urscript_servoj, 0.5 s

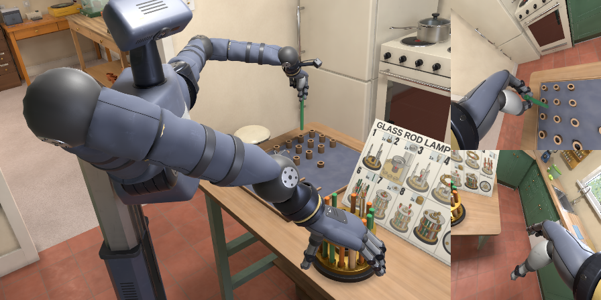R joints 6 136 -21 133 88 -22 48, 413 -372 340, 0 0 -100, 100 0 0, 96, tips 15 -12 123, 21 106 124, 4 106 125, -13 107 122, -28 104 102. L joints 104 86 -114 95 -127 73 -96, 474 616 233, 1 0 -100, -41 -91 0, 5, tips 14 -35 124, 24 -54 126, 6 -56 125, -10 -43 56, -22 -42 51. Torso joints 778. Base. Camera 287 -917 892, -8 87 -49, 99 3 -11
servoj([0.1131, 2.3650, -0.3708, 2.3146, 1.5302, -0.3886, 0.8456]) # right
rq_move(0) # right
set_thumb([0.015, -0.012, 0.123]) # right
set_index([0.021, 0.106, 0.124]) # right
set_middle([0.004, 0.106, 0.125]) # right
set_ring([-0.013, 0.107, 0.122]) # right
set_little([-0.028, 0.104, 0.102]) # right
servoj([1.8164, 1.5032, -1.9842, 1.6579, -2.2236, 1.2680, -1.6771]) # left
rq_move(243) # left
set_thumb([0.014, -0.035, 0.124]) # left
set_index([0.024, -0.054, 0.126]) # left
set_middle([0.006, -0.056, 0.125]) # left
set_ring([-0.010, -0.043, 0.056]) # left
set_little([-0.022, -0.042, 0.051]) # left
set_torso([0.778])
set_base([0.000, 0.000, 0.0000])

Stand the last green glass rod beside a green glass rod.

servoj([0.1031, 2.3599, -0.3733, 2.3172, 1.4940, -0.3835, 0.8761]) # right
servoj([1.8174, 1.3937, -1.9301, 1.8777, -2.2119, 1.5327, -1.4107]) # left
rq_move(255) # left
set_thumb([0.017, -0.049, 0.120]) # left
set_index([0.022, -0.046, 0.123]) # left
set_middle([0.006, -0.050, 0.122]) # left
set_ring([-0.011, -0.043, 0.055]) # left
set_little([-0.021, -0.042, 0.051]) # left
set_torso([0.782])
set_base([0.000, 0.000, -0.0001])
